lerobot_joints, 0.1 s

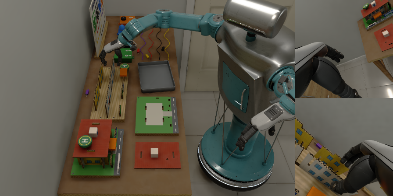R joints 92 57 -61 101 47 -86 60, 652 -359 126, 8 -3 -100, 92 -39 8, 50, tips 15 14 124, 21 79 126, 4 80 125. L joints 48 92 19 124 98 -99 36, 412 390 292, 0 0 -100, -100 0 0, 96, tips 15 12 123, 21 -106 124, 4 -106 125. Torso joints 130. Base. Camera 915 749 981, -27 -66 -70, -92 38 -1
{"right_j1.pos": 91.8, "right_j2.pos": 56.7, "right_j3.pos": -61.2, "right_j4.pos": 100.5, "right_j5.pos": 47.1, "right_j6.pos": -85.8, "right_j7.pos": 59.6, "right_grip.pos": 52, "right_thumb_x.pos": 15.2, "right_thumb_y.pos": 14.5, "right_thumb_z.pos": 124.4, "right_index_x.pos": 21.0, "right_index_y.pos": 79.3, "right_index_z.pos": 125.5, "right_middle_x.pos": 4.2, "right_middle_y.pos": 79.6, "right_middle_z.pos": 125.4, "left_j1.pos": 47.9, "left_j2.pos": 91.8, "left_j3.pos": 19.2, "left_j4.pos": 124.4, "left_j5.pos": 98.4, "left_j6.pos": -98.9, "left_j7.pos": 35.5, "left_grip.pos": 100, "left_thumb_x.pos": 15.2, "left_thumb_y.pos": 12.0, "left_thumb_z.pos": 123.1, "left_index_x.pos": 21.2, "left_index_y.pos": -105.6, "left_index_z.pos": 124.2, "left_middle_x.pos": 4.1, "left_middle_y.pos": -106.2, "left_middle_z.pos": 125.3, "t1.pos": 129.7, "forward.pos": 0.0, "left.pos": 0.0, "turn_left.pos": 0.0}

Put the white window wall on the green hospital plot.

{"right_j1.pos": 91.3, "right_j2.pos": 56.7, "right_j3.pos": -61.2, "right_j4.pos": 100.2, "right_j5.pos": 46.6, "right_j6.pos": -85.1, "right_j7.pos": 59.7, "right_grip.pos": 33, "right_thumb_x.pos": 15.2, "right_thumb_y.pos": 23.5, "right_thumb_z.pos": 124.4, "right_index_x.pos": 21.0, "right_index_y.pos": 67.3, "right_index_z.pos": 125.6, "right_middle_x.pos": 4.2, "right_middle_y.pos": 67.6, "right_middle_z.pos": 125.4, "left_j1.pos": 47.9, "left_j2.pos": 91.8, "left_j3.pos": 19.2, "left_j4.pos": 124.4, "left_j5.pos": 98.4, "left_j6.pos": -98.9, "left_j7.pos": 35.5, "left_grip.pos": 100, "left_thumb_x.pos": 15.1, "left_thumb_y.pos": 12.0, "left_thumb_z.pos": 123.1, "left_index_x.pos": 21.2, "left_index_y.pos": -105.7, "left_index_z.pos": 124.2, "left_middle_x.pos": 4.1, "left_middle_y.pos": -106.2, "left_middle_z.pos": 125.3, "t1.pos": 129.8, "forward.pos": 0.0, "left.pos": -0.1, "turn_left.pos": 0.0}
